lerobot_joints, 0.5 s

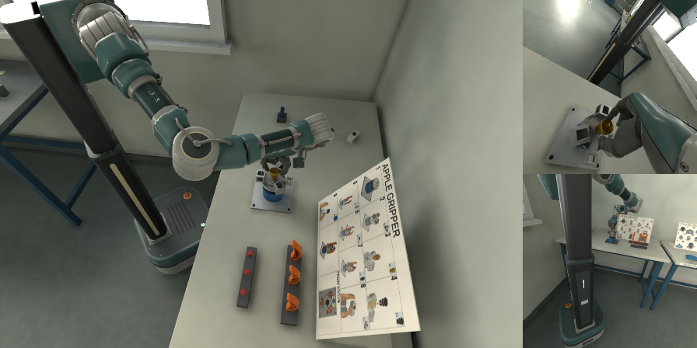R joints 15 67 -20 78 96 -107 -130, 352 -447 936, 0 0 -100, -63 78 0, 20, tips 15 22 124, 15 71 125, 7 44 75, -10 40 66, -21 39 60. Torso joints 815. Base. Camera 26 -913 1653, 31 53 -79, 86 -52 -1
{"j1.pos": 14.7, "j2.pos": 66.8, "j3.pos": -19.5, "j4.pos": 77.6, "j5.pos": 96.2, "j6.pos": -107.1, "j7.pos": -130.5, "grip.pos": 21, "thumb_x.pos": 15.4, "thumb_y.pos": 22.0, "thumb_z.pos": 124.1, "index_x.pos": 15.4, "index_y.pos": 70.8, "index_z.pos": 125.5, "middle_x.pos": 6.6, "middle_y.pos": 43.8, "middle_z.pos": 74.6, "ring_x.pos": -9.7, "ring_y.pos": 40.3, "ring_z.pos": 65.8, "little_x.pos": -21.4, "little_y.pos": 39.2, "little_z.pos": 59.6, "t1.pos": 815.4, "forward.pos": 0.0, "left.pos": 0.0, "turn_left.pos": 0.0}

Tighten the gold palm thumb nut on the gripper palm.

{"j1.pos": 3.5, "j2.pos": 71.6, "j3.pos": -13.0, "j4.pos": 79.6, "j5.pos": 106.8, "j6.pos": -93.4, "j7.pos": -115.8, "grip.pos": 15, "thumb_x.pos": 14.4, "thumb_y.pos": 25.4, "thumb_z.pos": 124.1, "index_x.pos": 15.5, "index_y.pos": 67.2, "index_z.pos": 125.6, "middle_x.pos": 6.6, "middle_y.pos": 43.9, "middle_z.pos": 74.8, "ring_x.pos": -9.7, "ring_y.pos": 40.5, "ring_z.pos": 65.0, "little_x.pos": -21.1, "little_y.pos": 39.3, "little_z.pos": 59.0, "t1.pos": 814.8, "forward.pos": 0.0, "left.pos": 0.0, "turn_left.pos": 0.0}
